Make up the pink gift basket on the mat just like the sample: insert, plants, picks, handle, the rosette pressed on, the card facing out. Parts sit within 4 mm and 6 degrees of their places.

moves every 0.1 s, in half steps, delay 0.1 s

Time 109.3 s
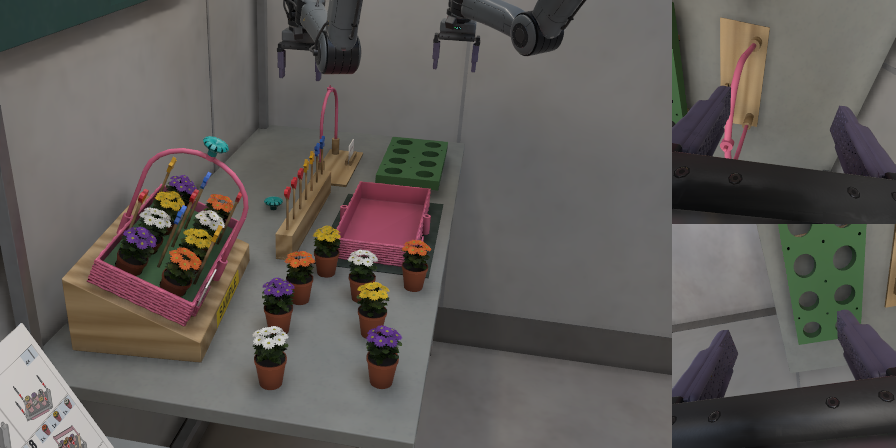C526 R583624761500600500402500521094e614581678 L476634762500600500402500521094e501596677

hold
R502496486506498497500 L507498493503500506500
R504488463512494492500 L519494482508502512500
R506486443516492488500 L528494472511504518500
R507484439518492486500 L531494472514504521500
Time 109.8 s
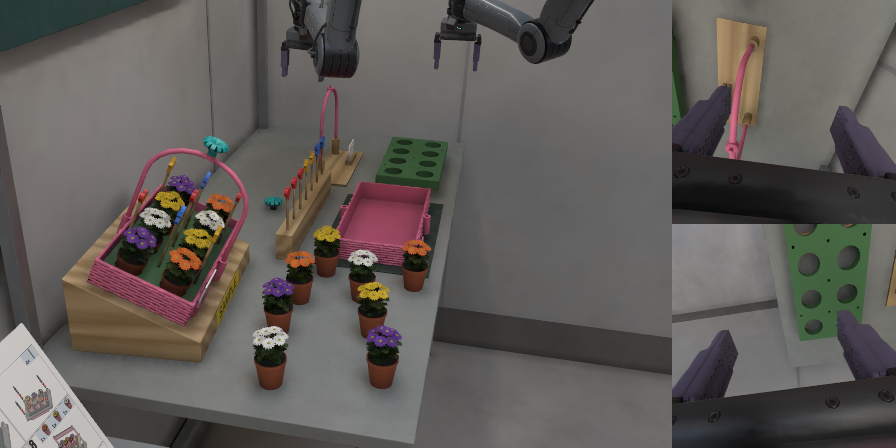C526 R584622754505599508402504517094e622586673 L480633759492600505403491522094e499597669

R508484435521490486500 L533492470515504519500
R511484432521488486500 L535492470515504519500
R515488427522486488500 L540492468516506520500
R519490426524484489500 L540492468518508522500
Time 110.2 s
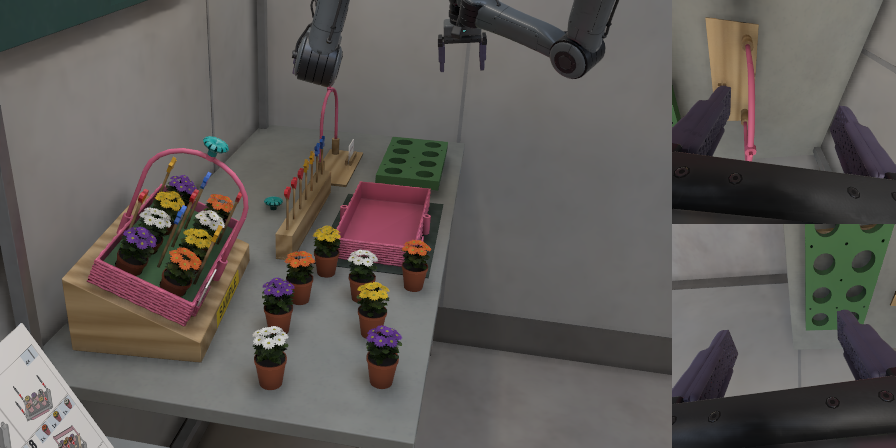C526 R586619739514596526401512510094e641590666 L488631752476595518407472523094e485595655

R526494424524484489500 L544496467518508522500
R531496425525482490500 L547496467518510522500
R536504428522480493500 L547498467518512519500
R542514433521478498500 L545500468519514518500
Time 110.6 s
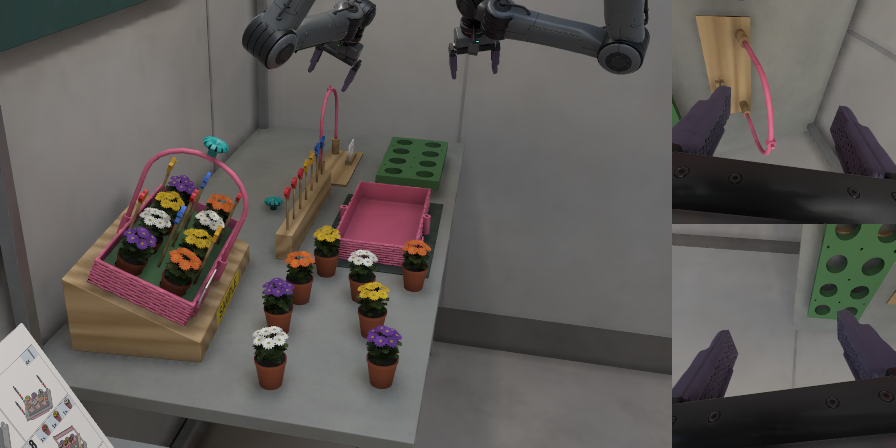C526 R593618722515588545402518499094e666583664 L498630744463587533415454525094e458581659

R547520443518476501500 L544504473518516516500
R550526457516476504500 L536506479516516512500
R551532462513476506500 L532510480513518509500
R553538472508474510500 L519512485510524504500
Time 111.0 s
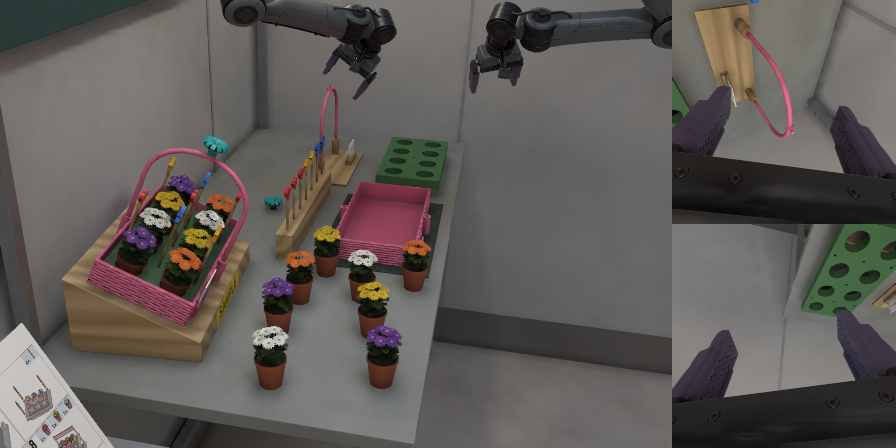C526 R603624710504581558403517483094e688564665 L506632738459577549424442528094e447565681

R556542483502470513500 L512512490507528498500
R543540491498472514500e562454435 L498510490503526494500
R533532500493478510500e542468449 L488506495498522493500
R523524510490482508500 L483500498494520492500
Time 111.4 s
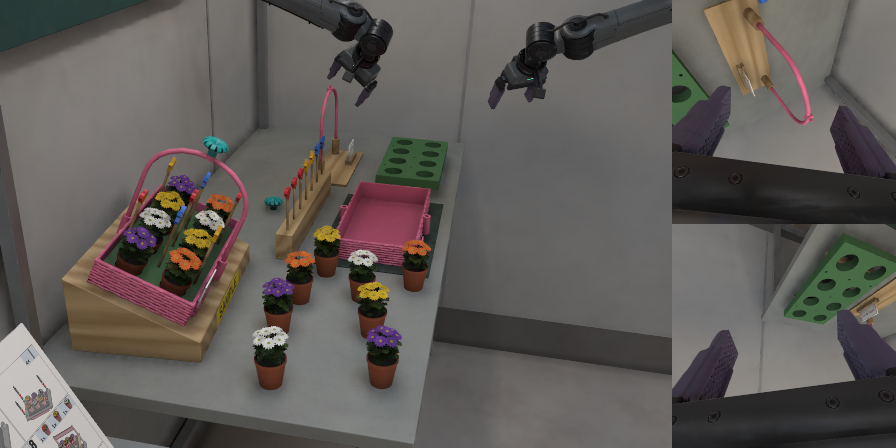C526 R613632708486581556407508465094e701553656 L506634735472577558429443541094e443550692

R517520511488482508500 L477498495491518492500
R506508517480480504500 L464492489485520489500e463420488
R492494520473480500500 L451480485481522488500
R478478521470484494500 L444468484478522488500
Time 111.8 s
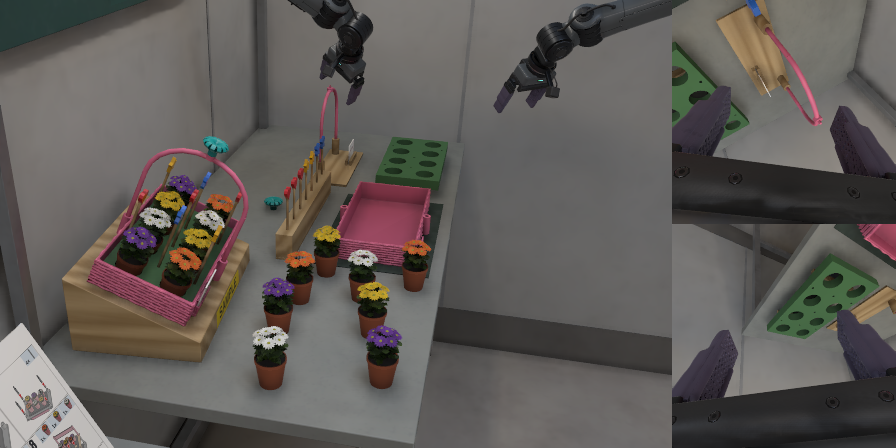C526 R614634711476588542413499451094e702548660 L499632733486584553432453557094e435533689

R471468514470488489500 L445464477474520490500
R462460514472492486500 L442456477473516491500
R458454510475494483500 L442452474471512493500
R456454506478496483500e417464609 L446450470471510496500
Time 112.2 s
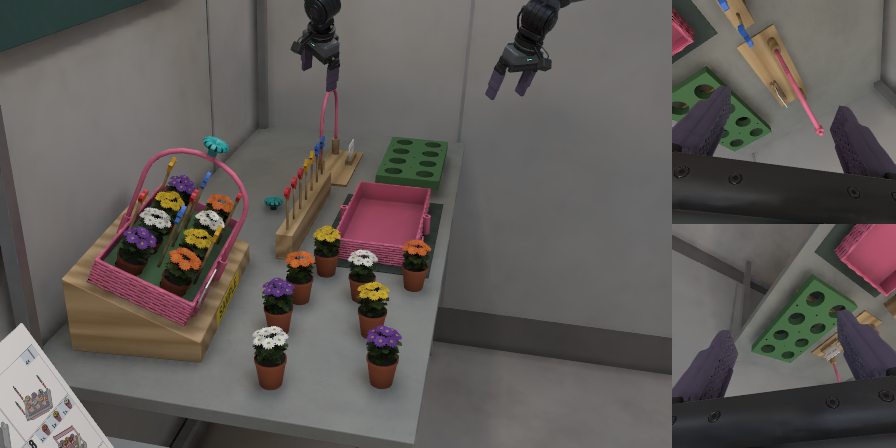C526 R607626713482596521416496445094e690545681 L487622728498593535438471573094e428517676

R456454503478496483500e416442604 L451450471473510497500
R460456502481496482500e415428593 L453450471474508498500
R462456500484498482500e417420579 L455450472475506501500
R463460499484498485500e422426562 L459452474476506502500
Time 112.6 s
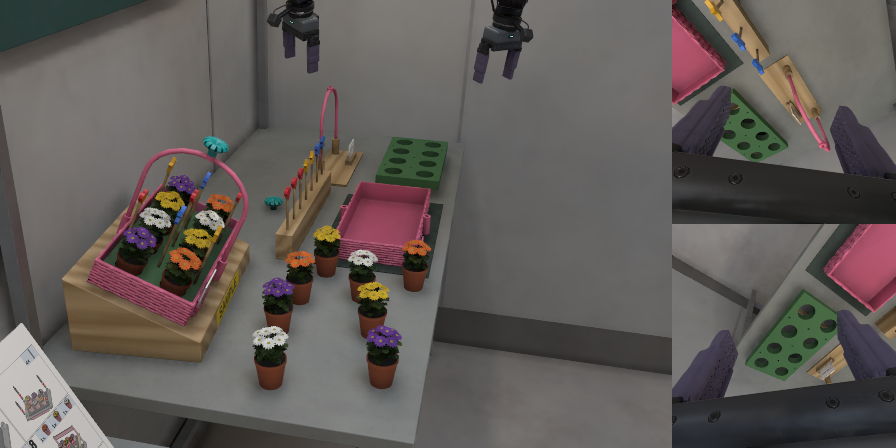C526 R598616713494600506417499444094e672530701 L476611721501599516442488581094e426508666

R467466500487498488500e433438544 L462454476479506502500
R481480497493498493500 L468458476482504502500
L472464480485504502500
R500500500 L484480488490502502500
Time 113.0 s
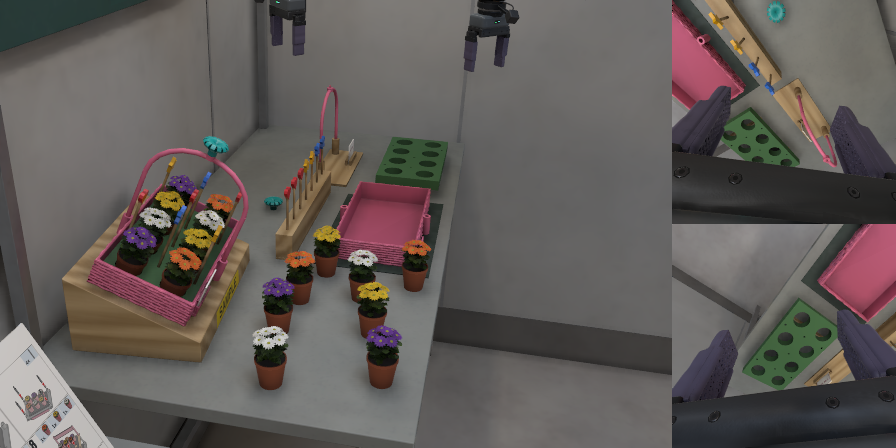C526 R594611713500600500418500443094e663522707 L469602715500600502445499584094e426505662

hold
hold
hold
hold
hold
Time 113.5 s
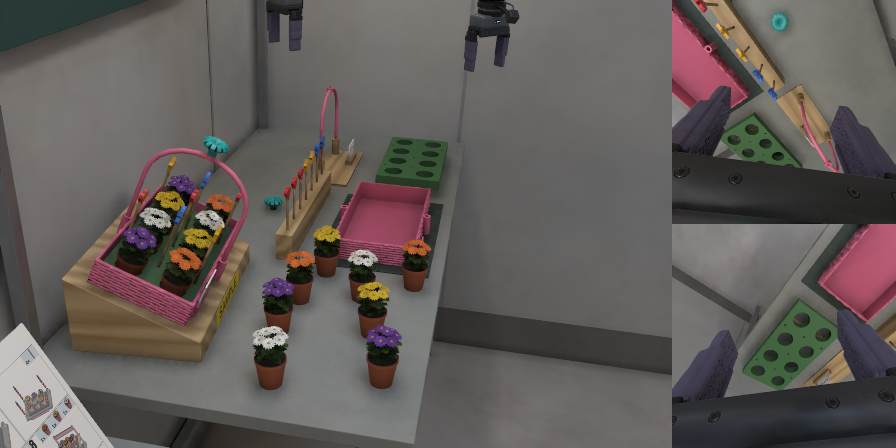C526 R594611713500600500418500443094e663522707 L468601715500600500445500584094e426505662

B500499502
B500498507
B499496513
B498494520
B498492527
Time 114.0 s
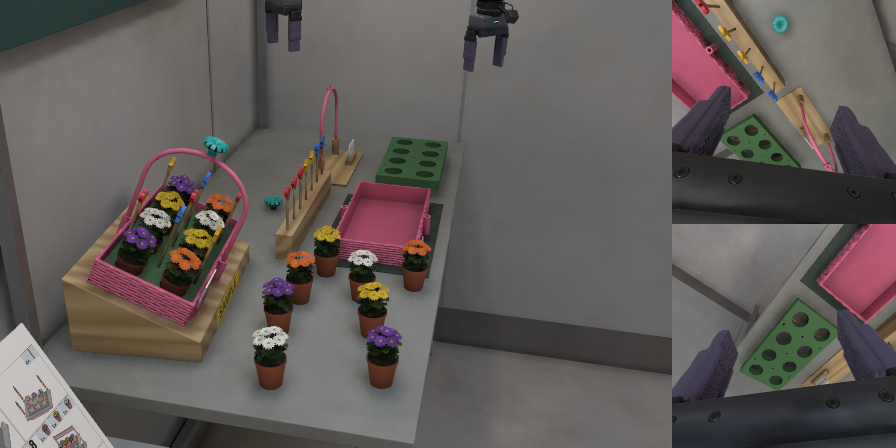C526 R593611714500600500419500441094e662522710 L467601712500600501443499582094e426505656

B498489534
B498487540
B498486545
B498484551
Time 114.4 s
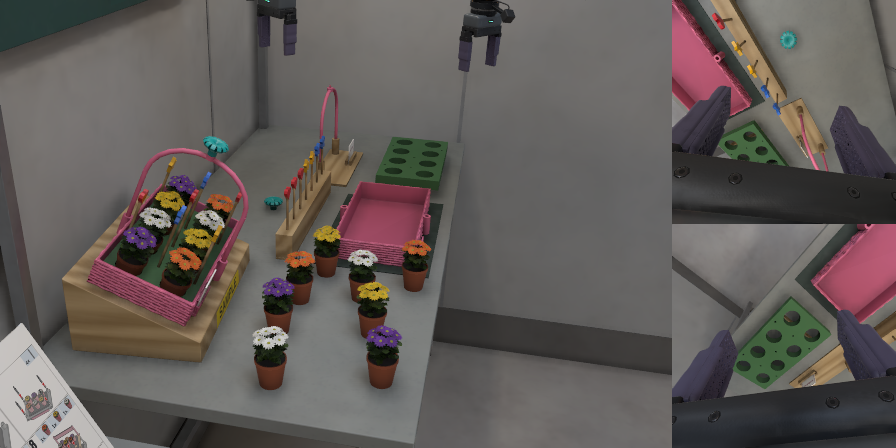C526 R589611714500600500426500432094e657522719 L464601698500600501434499575094e430505637

B497482557
B497481561
B497480565
B497478569
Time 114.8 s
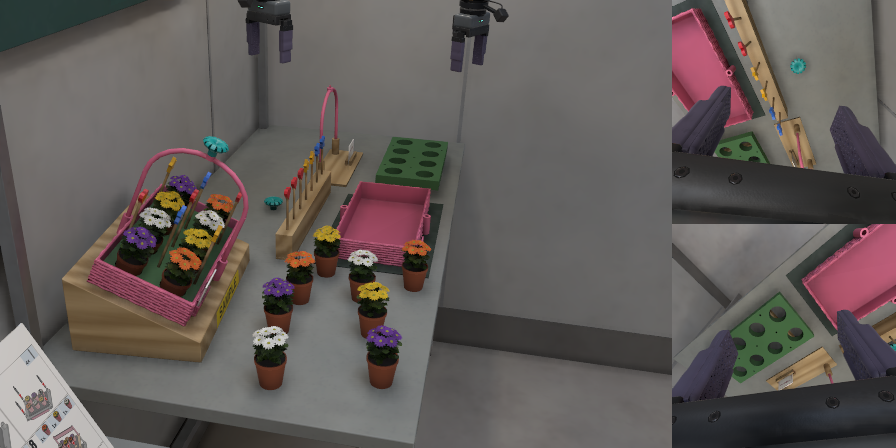C526 R581611714500600500440500420094e648522731 L461601676500600501422499562094e439505608

B497477573
B497476576
B497476579
B497475581
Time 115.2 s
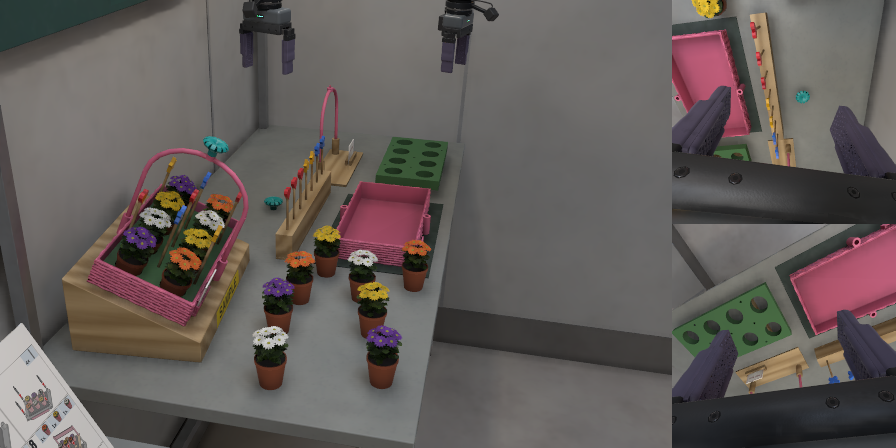C526 R572611711500600500459500409094e633522744 L464601647500600501410499543094e458505576

B497474582
B496474582
B496474583
B497474583
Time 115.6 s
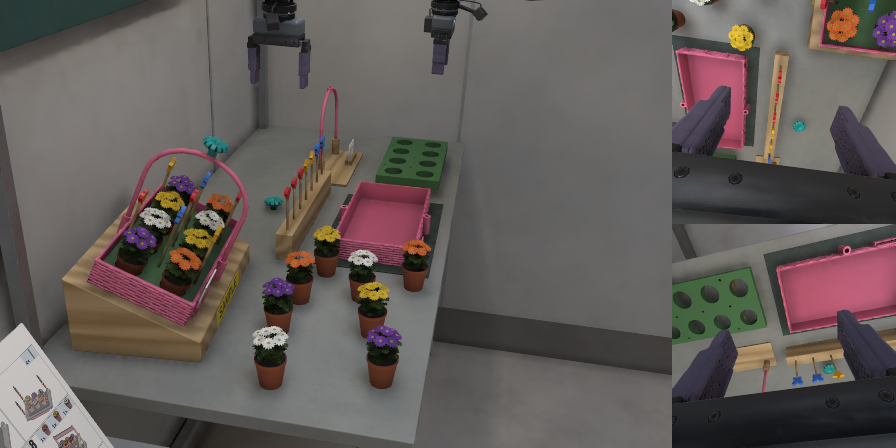C526 R563611707500600500484500401094e613522753 L475601617499600500402499519094e487505547

B497475582
B497475580
B497476578
B497476576
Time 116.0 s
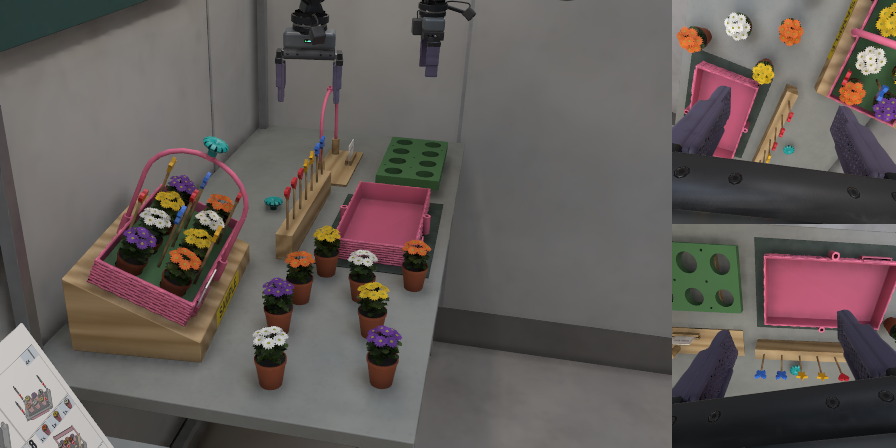C526 R556611700500600500509500400094e593522757 L492601591499600500400499494094e522505526

B497477573
B497478570
B497480566
B497481562
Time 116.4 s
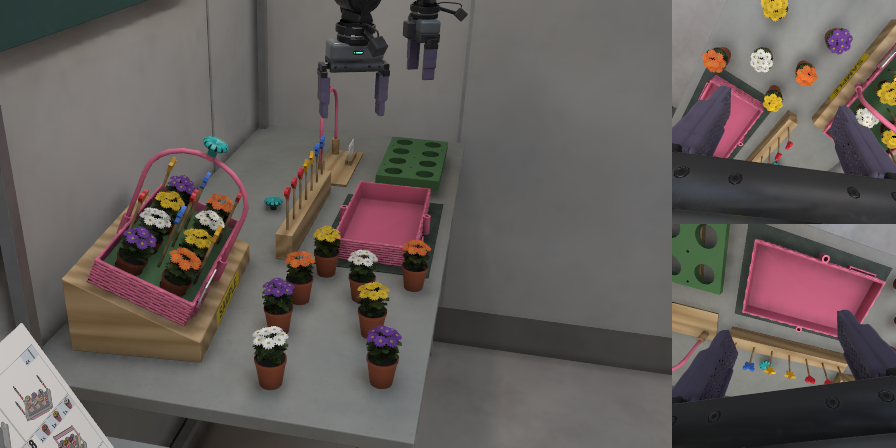C526 R550611692500600500531500405094e574522757 L513601572499600500404499472094e555505516

B497482556
B497484551
B498486546
B498488540
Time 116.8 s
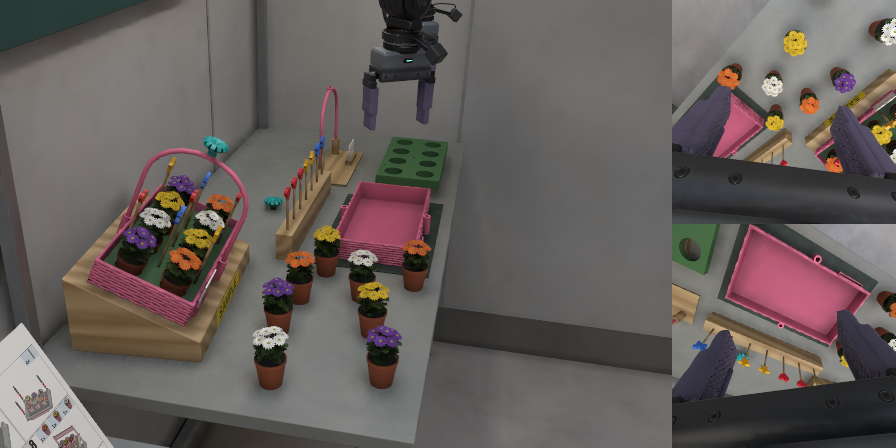C526 R548611686500600500546500411094e561522754 L531601561499600500410499456094e581505513

B498490534
B498492527
B499493520
B499495514
